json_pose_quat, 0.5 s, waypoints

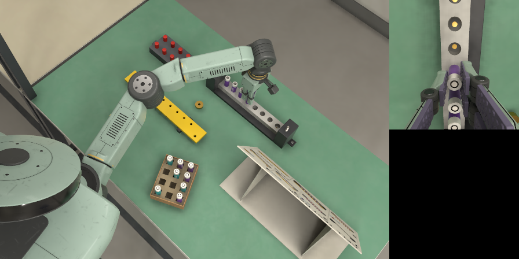R 834 -228 75, 0 0 -100, -98 21 0, 16. Base. Camera 71 -419 1367, 38 20 -90, 52 -85 3
{"arm": {"position": [0.834, -0.228, 0.075], "rotation": [0.000, -0.628, 0.778, 0.003], "gripper": 0.016}, "base": [0.000, 0.000, 0.000]}

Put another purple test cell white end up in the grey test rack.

{"arm": {"position": [0.834, -0.228, 0.073], "rotation": [-0.002, -0.630, 0.776, 0.001], "gripper": 0.032}, "base": [0.000, -0.001, 0.000]}
